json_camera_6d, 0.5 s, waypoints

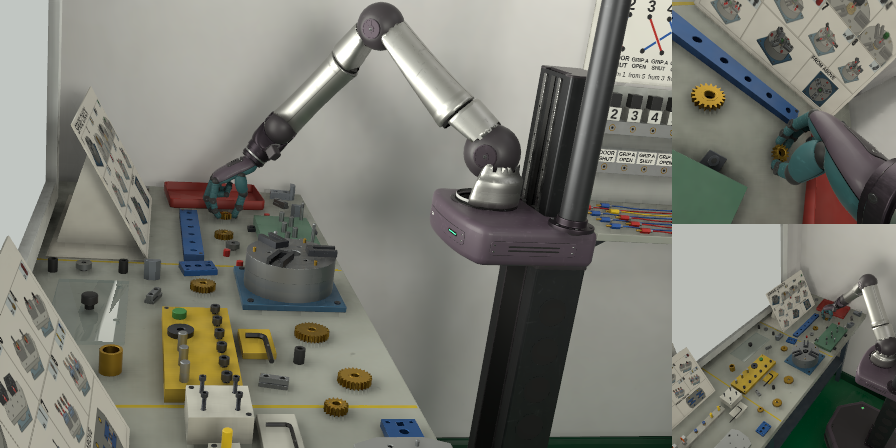R -257 -28 2056, -11 95 30, -97 -4 -23, 24, tips 15 26 124, 24 64 126, 6 66 125, -10 41 66, -21 39 59. Base. Camera 631, 11 -95 -30
{"arm": {"position": [-0.257, -0.028, 2.056], "rotation": [0.205, 0.318, -0.926, -0.972, -0.041, -0.229], "gripper": 0.024, "thumb": [0.015, 0.026, 0.124], "index": [0.024, 0.064, 0.126], "middle": [0.006, 0.066, 0.125], "ring": [-0.010, 0.041, 0.066], "little": [-0.021, 0.039, 0.059]}, "base": [0.000, 0.000, 0.000]}

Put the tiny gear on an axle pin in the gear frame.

{"arm": {"position": [-0.257, -0.028, 2.056], "rotation": [0.205, 0.317, -0.926, -0.973, -0.041, -0.229], "gripper": 0.006, "thumb": [0.016, 0.037, 0.122], "index": [0.023, 0.060, 0.124], "middle": [0.006, 0.060, 0.123], "ring": [-0.010, 0.041, 0.060], "little": [-0.020, 0.040, 0.055]}, "base": [0.000, 0.000, 0.000]}
